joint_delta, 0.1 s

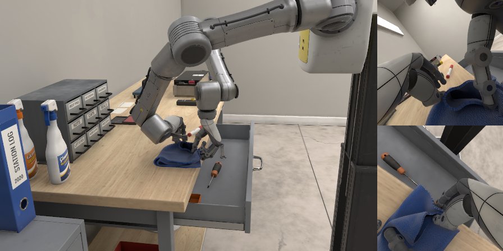R joints 80 9 -107 99 69 -60 -67, 483 109 183, 62 1 -79, -79 -1 -62, 8, tips 16 38 135, 26 62 136, 7 62 136, -11 44 70. L joints 76 33 -121 66 -144 -52 -140, 562 34 207, -4 -57 -82, 5 82 -57, 15, tips 16 -35 134, 26 -66 136, 7 -66 136, -11 -44 71. Torso joints 924. Camera 282 1288 688, 18 -93 -32, -98 -18 -3

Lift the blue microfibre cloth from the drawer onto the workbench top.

R500500500500500500500502t499497500i500504500m500504500r500500500 L500500500500500500500501t500500501m500500500r500500500
